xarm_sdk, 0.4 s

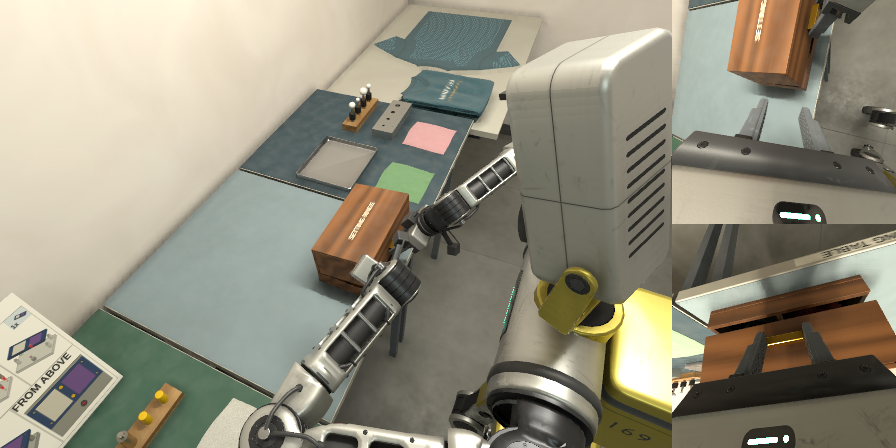R 382 -265 95, 54 1 -84, -2 100 0, 50. L 370 -66 195, 43 -44 -79, -88 -2 -47, 44. Base. Camera 159 388 910, 36 -58 -73, -88 -47 -6
right.set_servo_cartesian([382.0, -265.2, 95.1, -179.8, 32.9, -178.6])
right.set_gripper_position(386)
left.set_servo_cartesian([370.2, -65.7, 194.9, -149.2, -23.3, -102.1])
left.set_gripper_position(342)
base.move(0.0, 0.0, 0.0)

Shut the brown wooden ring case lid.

right.set_servo_cartesian([380.8, -264.5, 91.4, -179.6, 33.1, -178.6])
right.set_gripper_position(357)
left.set_servo_cartesian([370.1, -65.2, 195.0, -149.2, -23.3, -102.1])
left.set_gripper_position(345)
